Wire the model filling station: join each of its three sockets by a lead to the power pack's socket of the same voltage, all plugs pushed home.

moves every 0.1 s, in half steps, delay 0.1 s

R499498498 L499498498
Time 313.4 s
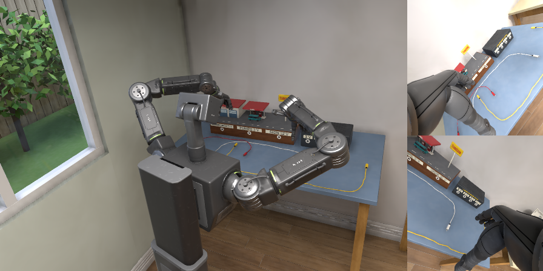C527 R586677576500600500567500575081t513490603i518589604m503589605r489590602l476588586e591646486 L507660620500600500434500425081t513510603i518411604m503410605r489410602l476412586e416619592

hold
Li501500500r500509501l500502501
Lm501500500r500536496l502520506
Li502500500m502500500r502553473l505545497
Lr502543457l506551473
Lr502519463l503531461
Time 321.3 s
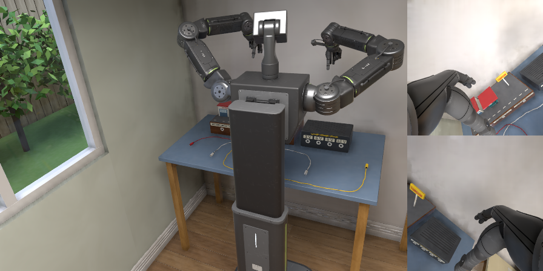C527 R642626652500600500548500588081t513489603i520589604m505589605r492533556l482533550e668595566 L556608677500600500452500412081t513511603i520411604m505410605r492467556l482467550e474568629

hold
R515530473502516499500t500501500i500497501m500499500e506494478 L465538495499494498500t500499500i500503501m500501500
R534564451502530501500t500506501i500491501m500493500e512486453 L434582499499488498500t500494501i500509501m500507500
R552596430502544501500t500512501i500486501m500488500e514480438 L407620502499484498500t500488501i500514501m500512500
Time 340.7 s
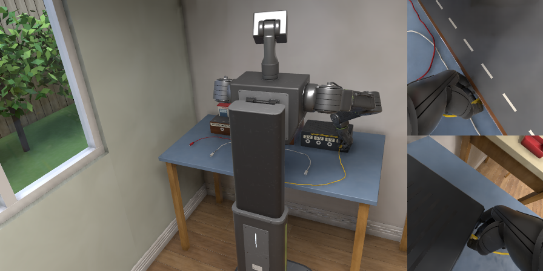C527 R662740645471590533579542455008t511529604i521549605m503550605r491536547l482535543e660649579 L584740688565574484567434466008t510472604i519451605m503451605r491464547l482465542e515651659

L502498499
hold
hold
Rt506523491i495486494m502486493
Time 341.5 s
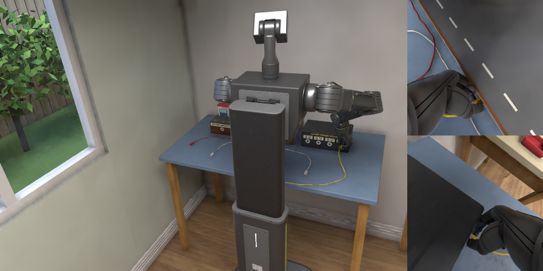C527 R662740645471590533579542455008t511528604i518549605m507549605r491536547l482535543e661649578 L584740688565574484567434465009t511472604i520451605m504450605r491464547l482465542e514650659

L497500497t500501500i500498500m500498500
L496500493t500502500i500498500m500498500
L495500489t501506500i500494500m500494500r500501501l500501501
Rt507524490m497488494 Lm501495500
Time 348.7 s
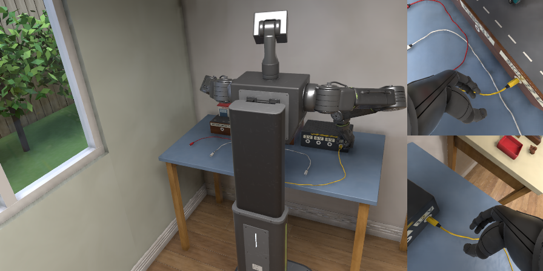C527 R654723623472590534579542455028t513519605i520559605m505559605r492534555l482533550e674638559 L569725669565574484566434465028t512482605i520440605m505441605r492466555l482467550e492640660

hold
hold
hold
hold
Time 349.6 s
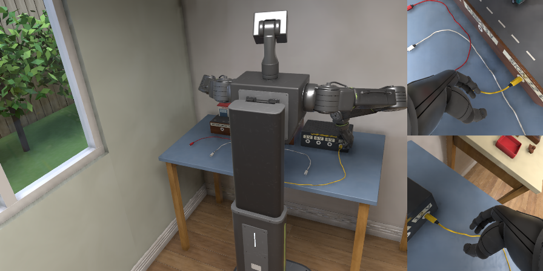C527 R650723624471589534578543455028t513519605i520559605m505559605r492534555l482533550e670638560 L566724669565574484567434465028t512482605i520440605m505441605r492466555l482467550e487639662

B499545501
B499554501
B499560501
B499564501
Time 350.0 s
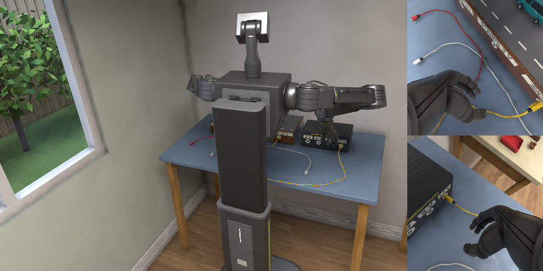C527 R630723634471590534579542455028t513519605i520559605m505559605r492534555l482533550e652638570 L546724680565574484566434466028t512482605i520440605m505441605r492466555l482467550e468639672

B499565501
B499564501
R499498498 B500561500
B500556500
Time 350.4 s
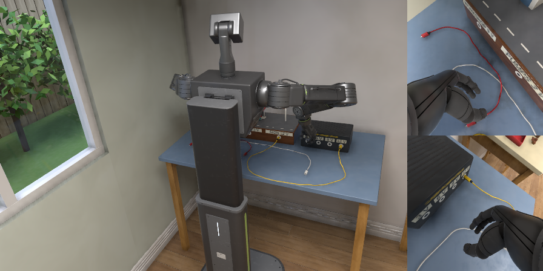C527 R607723647471590533579542455028t513519605i520559605m505559605r492534555l482533550e629638583 L522724692566574484566434466028t512482605i520440605m505441605r492466555l482467550e445639684

B500547501
B499537501
B499526500
B500514500
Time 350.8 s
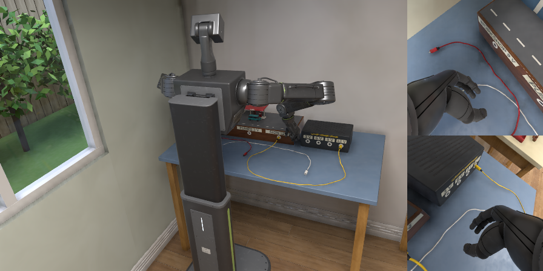C527 R592722655471590533579542455028t513519605i520559605m505559605r492534555l482533550e614637590 L507724700566574484566433466028t512482605i520440605m505441605r492466555l482467550e431639691

hold
hold
hold
hold
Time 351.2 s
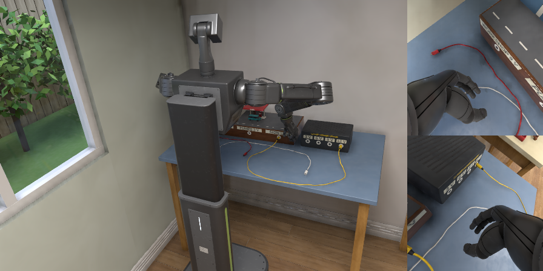C527 R592723655471590533579542455028t513519605i520559605m505559605r492534555l482533550e613637591 L507724700565574484567434466028t512482605i520440605m505441605r492466555l482467550e430639692

hold
R476500504497470495500 L479502506503532505500
R459506509496440491500 L464504514507566513500
R442510515494414487500 L452508521513594517500
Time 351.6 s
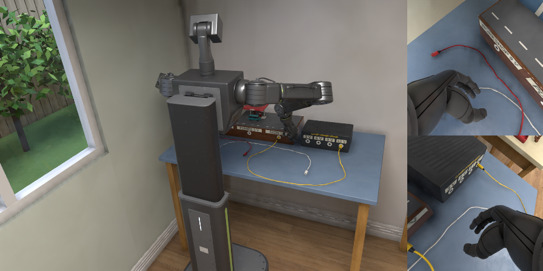C527 R590723655469590529584540464028t513519605i520559605m505559605r492534555l482533550e613638592 L505725700562575478564436457028t512482605i520440605m505441605r492466555l482467550e429638692

R434512517494402487500e485498543 L446508523515608519500e493474504
R429510521497398488500e485494543 L444510521517612516500e488474503
R429512521498396492500e486492541 L442508517516614512500e485474500
R428512519499394502500e486492535 L443508517508616506500e483480498
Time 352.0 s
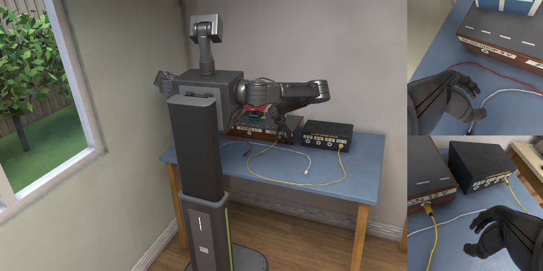C527 R581725657465593512594535504028t513519605i520559605m505559605r492534555l482533550e611638597 L497726703539582458539444427028t512482605i520440605m505441605r492466555l482467550e427636692

R430512518495392514500e488488532 L442506517496618501500e485484498
R431512520489390520500 L443506519490618501500
R431512520485390521500 L443506519485618500500
R429510523484392519500 L445508519488620501500
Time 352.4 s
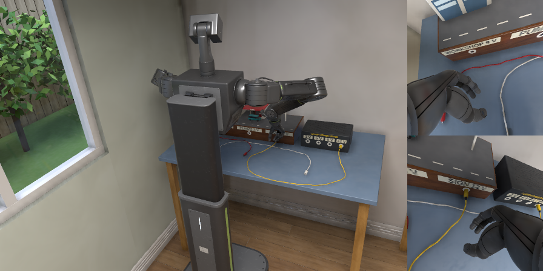C527 R570727659460591487575541552028t513519605i520559605m505559605r492534555l482533550e609636602 L488728705507582443492443418028t512482605i520440605m505441605r492466555l482467550e425633692

R429510523485392514500 L444510517490620503500
R427510521490394509500e454498570 L443508513496620501500e507508502
R425508520493394506500e449500572 L442508509502618499500e502506501
R424510518499394502500e448504568 L442508507507616494500e491502496
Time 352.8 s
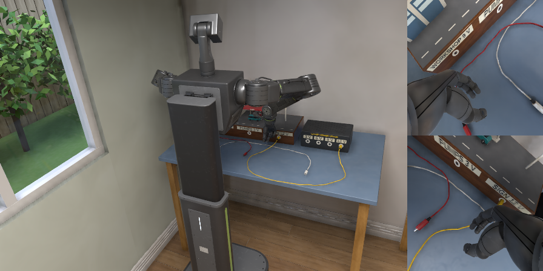C527 R559729662472586456529551581028t513519605i520559605m505559605r492534555l482533550e603635614 L477729708467579449443440445028t512482605i520440605m505441605r492466555l482467550e425634692

R422510518504394501500e445508564 L439508506510616489500
R422508517512396499500 L438510506509616481500
R424506516521396501500 L436508509509614473500
R426506511526398505500 L434508509507612465500
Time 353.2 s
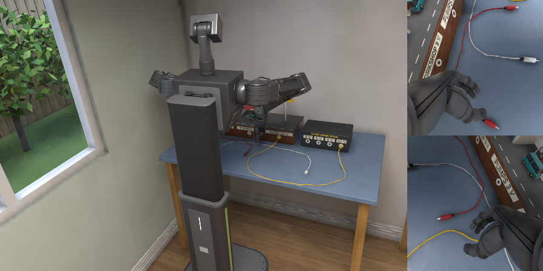C527 R549730665495587450487549586028t513519605i520559605m505559605r492534555l482533550e597636621 L468731710451583474418446480028t512482605i520440605m505441605r492466555l482467550e421634690

R428510509532400512500 L432508510501610458500
R436516507534406520500 L435512511495606452500
R445524504536414526500e491534498 L441520511489600449500
R463536501535430530500 L455534510483584451500
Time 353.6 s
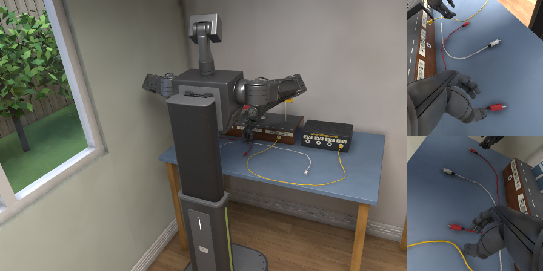C527 R538733668512594469437531571028t513519605i520559605m505559605r492534555l482533550e592640624 L457733713466594501412468535028t512482605i520440605m505441605r492466555l482467550e411638685

R477544498533446533500 L469542508479566454500
R491540496533466537500 L483540505476544457500
R499530496530480535500 L492530500475526459500
R505518495524492527500 L498518499482514470500
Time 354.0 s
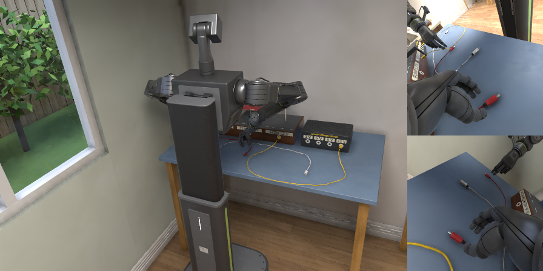C527 R535738668502599485419510558028t513519605i520559605m505559605r492534555l482533550e593646621 L454739715486599497421491561028t512482605i520440605m505441605r492466555l482467550e413645684

R505508495515498517500 L499508496
hold
hold
L499498498500500500500
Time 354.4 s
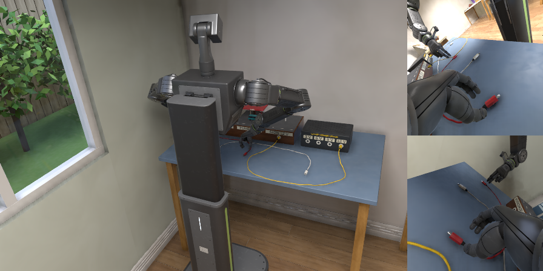C527 R535740668493600493417498556028t513519605i520559605m505559605r492534555l482533550e596653614 L454741714496600491423503564028t512482605i520440605m505441605r492466555l482467550e417651684

hold
R499502496 L501500498
R495512489 L498512492500498500500
R492526484 L496526485e512512499
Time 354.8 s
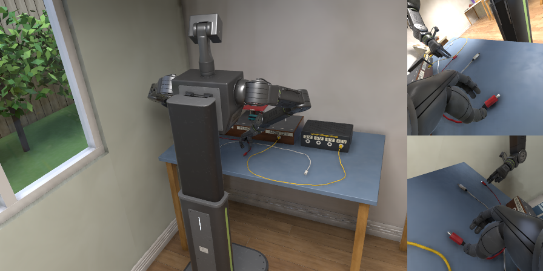C527 R535741668493599493417498556028t513519605i520559605m505559605r492534555l482533550e596654613 L454741714496600491423503564028t512482605i520440605m505441605r492466555l482467550e418651684

R489534480 L493534481
R489536480 L493534481500498500500
R492532484 L494530485
R493526487 L497522490
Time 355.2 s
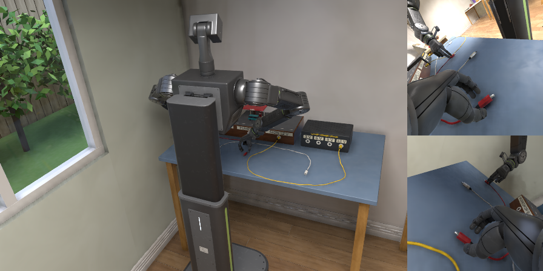C527 R533745666493599493417498556028t513519605i520559605m505559605r492534555l482533550e594656613 L453746712497600491423503563028t512482605i520440605m505441605r492466555l482467550e419653683

R496516493 L498514492
R498510494
hold
hold
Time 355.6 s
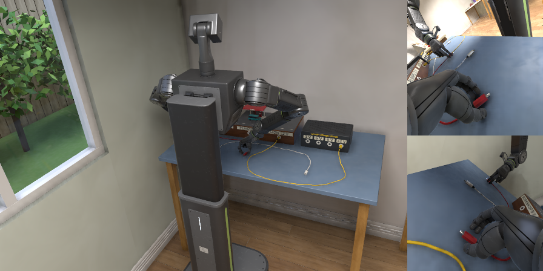C527 R533748665493599493417498556028t513519605i520559605m505559605r492534555l482533550e593659613 L453748712497600491423503563028t512482605i520440605m505441605r492466555l482467550e420655683

hold
Lt500499500
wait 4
R501498498 L503498495
Lt501499500
hold
L501498498
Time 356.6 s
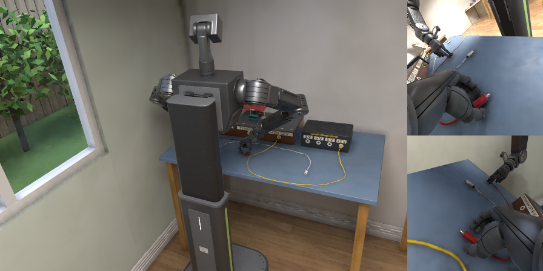C527 R533748665493599493417498556028t512519605i520559605m505559605r492534555l482533550e593659612 L453748711497600491423503563027t513480605i520440605m505441605r492466555l482467550e419655683

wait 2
R501500498t500503500i499498500m500497500 L502498499t500497500i500502500m500503500
Rt500505500i499496500m500495500 Lt499495500i500504500m500505500
Rt500505500i500496500m500495500 Lt499495500i500504500m500505500
Rt500505500i500496500m500495500 Lt500495500i500504500m500505500
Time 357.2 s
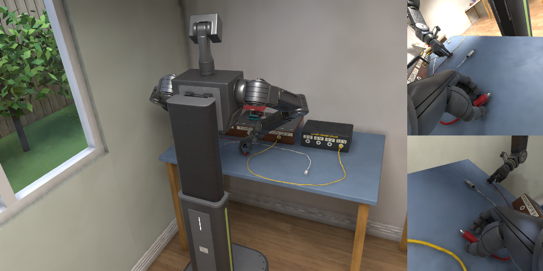C527 R533748665493599493417498556020t513523605i520556605m505555605r492534555l482533550e593659612 L453748712497600491423503563019t513476605i520444605m505445605r492466555l482467550e420655683

Rt500505500i500496500m500495500 Lt500495500i500504500m500505500
Rt500505500i500496500m500495500 Lt500495500i500504500m500505500
Rt500505500i500496500m500495500 L501498498t500495500i500504500m500505500
Rt500500499i500495500m500499500 Lt500500499i500505500m500500499
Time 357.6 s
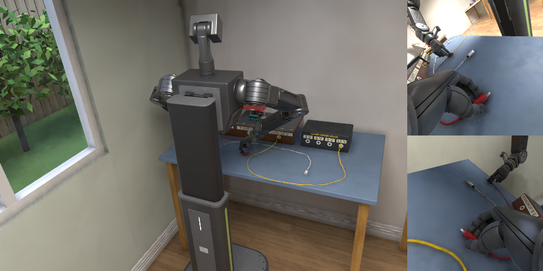C527 R533748665493599493417498556012t513527605i520552605m505551605r492534555l482533550e593659612 L453748712497600491423503563012t513473605i520448605m505449606r492466555l482467550e420655683

Rt500502499i500499500 Lt500497499i499501500m500502499
Rt501509497i499498499m500497498 L501500498t501490497i499502499m500505498l500500499
Rt501516495i499496498m499494497r500500498l500500498 Lt501484495i499504498m500508497r500500498l500500498
Rt502518494i499493497m499492496 Lt502482494i499507497m499509496l501500498
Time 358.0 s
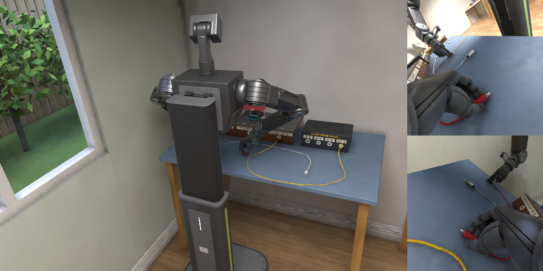C527 R533748665493599493417498556010t513528604i520551605m505550605r492534554l482533549e593659612 L453748712497600491423503563010t513471604i520449605m506450605r492466554l482467549e420655683

Rt502519493i499491497m499491496r500500498 L501498498t502481493i498509497m499510496r500500498l501500498
R501492498500502500500t502521492i498490496m500489495r500500498l501500498 L501492498501498502500t502478492i498510497m499511495r500500498l501500498
R503484497500504500500r500500498e506480509 L505482497501494502500t502478491r500500498l500500498
R507470496499510498500i498489496r500500498l501500498e514460515 L509466496502488501500i499510496m499512494r500500498l500500498
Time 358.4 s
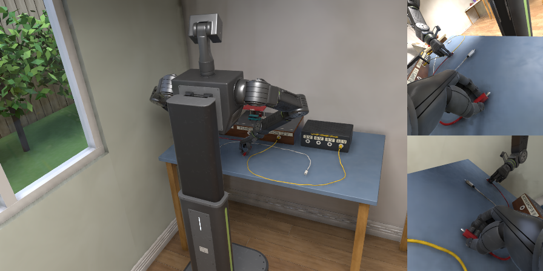C527 R533748665493599493418498557009t513529604i519550605m506550605r492534552l482533547e593659612 L453748712496600491422503563008t513470605i519449605m505450605r492466552l483467547e420655683

R511456495497516497500t502521491i499490496r500500498l500500498e521446515 L517450493503478505500i499511496r500500498l500500498
R519440493491524490500e528444505 L527432491509466512500
R527426493485534483500r500500498l500500498 L538420488512452522500i498510496r499500498l500499498
R537414492478548479500 L549408483514438531500
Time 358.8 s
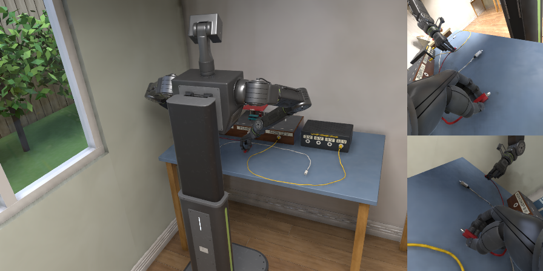C527 R535740664496599490424503565008t513529604i520550605m506550605r492534550l482533545e597650614 L456740711491599494414496551008t513470605i520449605m504450605r492466549l482467544e411646682

R548406495475562478500 L561402480514428536500
R553402496474574478500r500501499l500501499 L569398480512418536500r500499499l500499499e479416508
R555402498472580480500 L575398480507414535500
R553404498471584485500 L581402479502410532500
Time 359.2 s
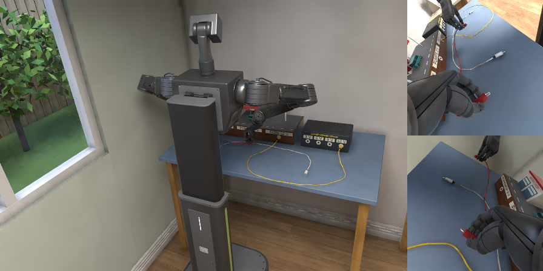C527 R543726663501597477451520585008t513529604i520550605m506550605r492535548l482534543e603644609 L465725709474596494404475514008t513470605i519449605m504450605r492465548l482465543e406633683

R552408501472584489500e520452491 L587412475498410532500
R551422499473584493500m498488495r500501499l500501499e516458492 L594430471494408531500t501479491r500499499
R551438499474584496500e514462492 L599450466491408529500
R555460498477584500500 L602470465489408528500
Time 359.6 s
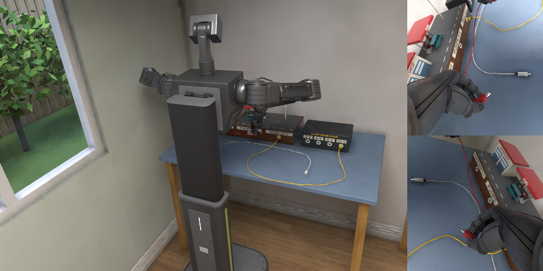C527 R550714663493593465492534594008t513529604i520550605m505550605r492536547l482535543e606638607 L478713705465591477413459471008t513470604i519449605m504450605r492465547l482465543e413626687

R559476495480584503500 L606484464488408524500
R568488490485584504500 L603492469486408518500
R573494485488584503500e519494464 L600496472487408514500
R583498478494584502500e523488455 L589498477490408509500
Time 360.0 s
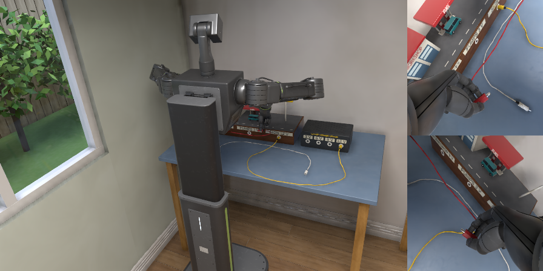C527 R558711663477590463527542587008t513529604i520550605m505550605r492536547l482535542e608637604 L492711700469585457437448442008t513470604i519449605m504450605r492464547l482465543e423626692

R590498474496586499500e526486448 L580498481491408506500
R601496469499586498500e527488437 L569498486495408503500
R609496465503586495500 L561498488496408501500
R613498460504586493500 L554500492500406500500
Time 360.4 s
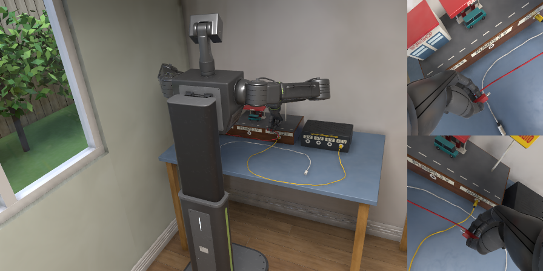C527 R571711660462589475561544565008t513529604i520550605m505550606r492536547l482535542e612635596 L505711697490582444472443423008t513470604i519449605m504450605r492464547l482465543e434627695

R615500457506586490500 L551500491502406499500e543506505
R615508457505586488500 L549506491504406501500
R611518458505586486500 L550518487504408501500
R603540460503586487500 L551538482504408501500t500479491r500499500
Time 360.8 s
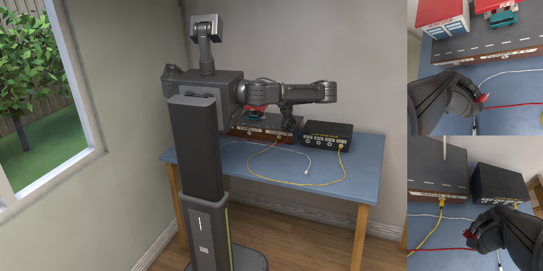C527 R588711654459591495586540533008t513529604i520550605m505550606r492536547l482535542e615634585 L514712696517582446511444418008t513470604i519449605m504450605r492464547l482465543e439628696

R594558463499586490500e498522486 L554558477500408500500
R586578465499584496500e495530495 L554576476495410495500
R577590469501580504500e492534502 L553588474489412490500
R566594474502572508500 L550594477486420487500
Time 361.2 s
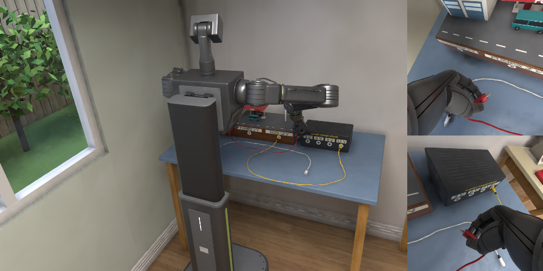C527 R603720650465593513593536492008t513529604i520550605m505550606r492536547l482535542e616637580 L523720693540582459547443433008t512470604i519450605m504450605r492464547l482465543e448634695

R553592480503564510500 L544594480488428485500
R538582488502550508500 L534586487490442486500e533568477
R526570495503536505500 L526572495493456487500e527556478
R513550501502522501500 L515554500496472491500e521538484
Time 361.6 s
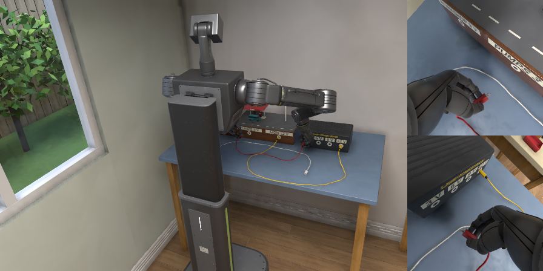C527 R612735648466591526582542461008t513529604i520550605m505550606r492536547l482535542e613645582 L531735691560576473564435459008t512470604i519450605m504450605r492464547l482465543e456648691

R507532502502514501500 L507536504498484494500
R501516502
Rt502520492m500488493
hold
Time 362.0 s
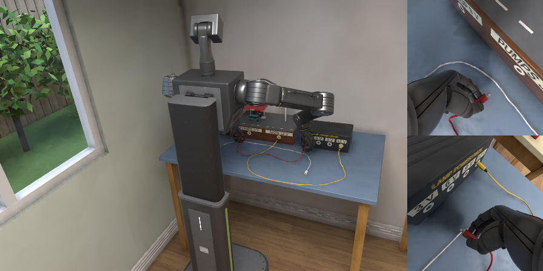C527 R613739648467590529580543457008t513529604i520550605m505550605r492536547l482535542e613647583 L533740692563574477565433464008t512470604i519450605m504450605r492464547l482465543e457651690

hold
hold
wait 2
R496498501 L494498502
hold
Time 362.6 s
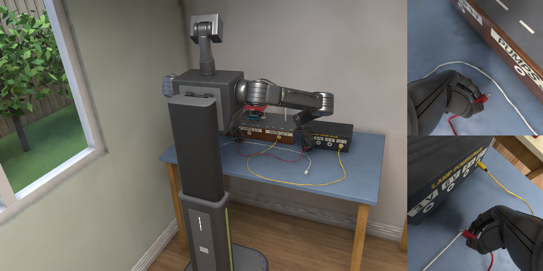C527 R613739648467590529580543457008t513529604i520550605m506550605r492536547l482535542e612647584 L533740692563574477565433464008t512470604i519450605m504450605r492464547l482465543e457651690

hold
hold
L498500499
hold
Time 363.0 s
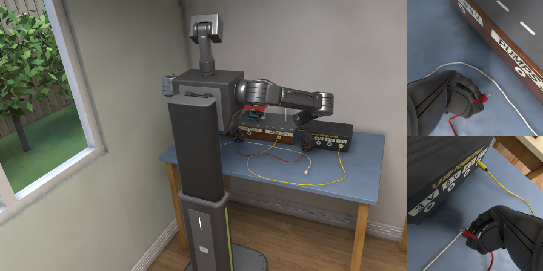C527 R613739649467590529580543457008t513529604i520550605m506550605r492536547l482535542e612647584 L532740692563574477565433464008t512470604i519450605m504450605r492464547l482465543e457651690

hold
R508498516501500498500 L508498516503498497500
R520500536505502497500 L517498535507496496500
R529500554509502496500 L526498553513494493500
R533500562509504496500 L530498560513494493500
R527500557507502496500 L529498554511496493500
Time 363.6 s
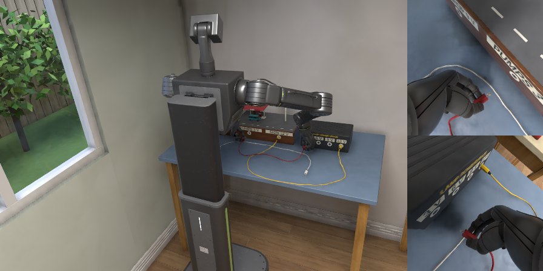C527 R615740653468590531580543457008t513529604i520550605m506550605r492536547l482535542e611648587 L534740696565574480565433464008t512470604i519450605m504450605r492464547l482465543e458652690

R523498548t503521492 L524498545
R516498535 L519498532
R511498526 L512498524
R507498517 L507498517
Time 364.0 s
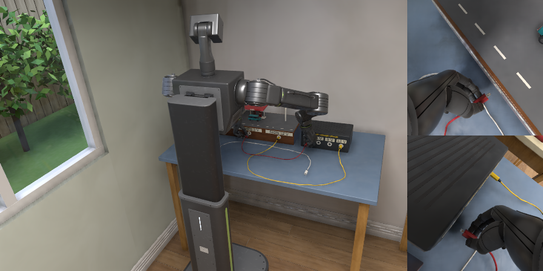C527 R620740661470589533580543458008t513529604i520550605m506550605r492536547l482535542e609650593 L539740704567573484563433462008t512470604i519450605m504450605r492464547l482465543e462653688

R506498513 L504498514
R505498511 L505498511
R503498512 L504498509
hold
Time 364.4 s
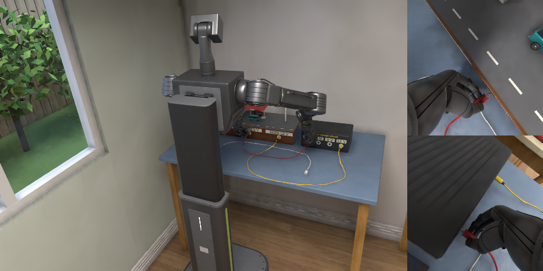C527 R621740664470589533580543458008t514529605i520550605m506549605r492536547l482535542e608651595 L540740707567572484563433462008t512470604i519450605m504450605r492464547l482465543e464653688

R499498504
hold
L498500501
hold
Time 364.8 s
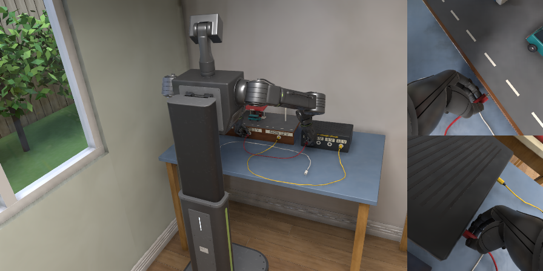C527 R621740665470589534580543458008t513529605i520550604m506549605r492536547l482535542e607651596 L541740707567572484563433462008t512470604i519449605m504450605r492464547l482465543e464653688

R500498500
Rt503523490m498488494 L498498501t501477490i499510496m500513494
R499498504t503525489i498490496m498487493 L503496503t501476489i499511496
R500498508 L506496509m500514493
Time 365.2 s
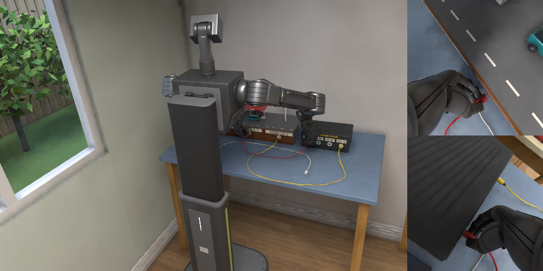C527 R621740665470589534580543458008t513529604i520549604m506550605r492536547l482535542e607651596 L541740707567572484563433462008t511470604i519450605m504450605r492464547l482465543e464653688

R501498512t504525489 L509496510t502476489
R502498514 L509496512
R502498516 L509496512e518496497
R502498516 L510496514502500499500
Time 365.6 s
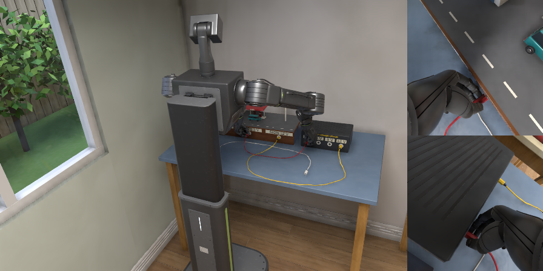C527 R622740665470589533580543458008t512529604i519550604m505550605r492536547l482535542e607651597 L541740708567573484564433462008t511470604i520449605m503450606r492464547l482465543e465654687

R503498518 L510496514
L510496514
R504500515 L507498513i498513495
L507498511
